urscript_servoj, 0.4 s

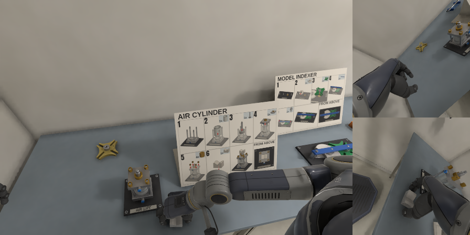R joints 66 65 -128 116 55 -36 -10, 306 -87 20, 0 0 -100, 31 95 0, 61, tips 15 9 125, 24 85 125, 7 85 125, -10 40 66, -22 39 60. L joints 98 85 -83 118 89 -61 -1, 397 333 232, 0 0 -100, -94 34 -1, 12, tips 15 -28 124, 15 -66 125, 7 -44 74, -10 -40 66, -21 -39 60. Torso joints 654. Base. Head -18 42. Camera 112 -25 672, 71 -23 -67, -31 -95 0
servoj([1.1550, 1.1284, -2.2265, 2.0287, 0.9656, -0.6227, -0.1798]) # right
rq_move(92) # right
set_thumb([0.015, 0.009, 0.125]) # right
set_index([0.024, 0.085, 0.125]) # right
set_middle([0.007, 0.085, 0.125]) # right
set_ring([-0.010, 0.040, 0.066]) # right
set_little([-0.022, 0.039, 0.060]) # right
servoj([1.7079, 1.4804, -1.4505, 2.0523, 1.5540, -1.0667, -0.0146]) # left
rq_move(224) # left
set_thumb([0.015, -0.028, 0.124]) # left
set_index([0.015, -0.066, 0.125]) # left
set_middle([0.007, -0.044, 0.074]) # left
set_ring([-0.010, -0.040, 0.066]) # left
set_little([-0.021, -0.039, 0.060]) # left
set_torso([0.654])
set_base([0.000, 0.000, 0.0000])
set_head([-0.3125, 0.7328])

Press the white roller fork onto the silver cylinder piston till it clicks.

servoj([1.1549, 1.1300, -2.2262, 2.0273, 0.9682, -0.6208, -0.1823]) # right
rq_move(116) # right
set_thumb([0.015, 0.013, 0.125]) # right
set_index([0.024, 0.080, 0.125]) # right
set_middle([0.007, 0.080, 0.125]) # right
rq_move(226) # left
set_middle([0.007, -0.043, 0.074]) # left
set_little([-0.021, -0.039, 0.059]) # left
set_base([0.000, 0.000, 0.0005])
set_head([-0.3100, 0.7330])
